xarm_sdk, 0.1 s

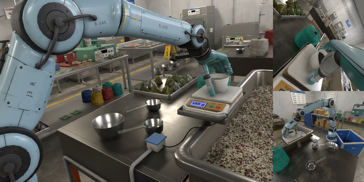R 877 431 196, 29 -9 -95, 61 79 11, 112, tips 18 -10 148, 25 120 150, 5 120 150, -15 120 145, -33 118 125. Camera 532 -310 474, 4 94 -33, 99 -8 -12
arm.set_servo_cartesian([877.3, 431.0, 195.9, 173.5, 16.5, 140.6])
arm.set_gripper_position(833)
arm.move_thumb(17.9, -9.6, 147.9)
arm.move_index(24.9, 120.2, 149.7)
arm.move_middle(4.7, 120.0, 149.5)
arm.move_ring(-14.8, 120.5, 145.0)
arm.move_little(-33.1, 117.7, 125.2)

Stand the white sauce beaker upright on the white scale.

arm.set_servo_cartesian([876.5, 429.6, 200.7, 173.5, 16.5, 140.7])
arm.set_gripper_position(850)
arm.move_thumb(17.9, -11.1, 147.3)
arm.move_index(24.9, 122.7, 149.2)
arm.move_middle(4.7, 123.1, 149.0)
arm.move_ring(-14.8, 123.6, 145.0)
arm.move_little(-33.1, 122.0, 122.8)
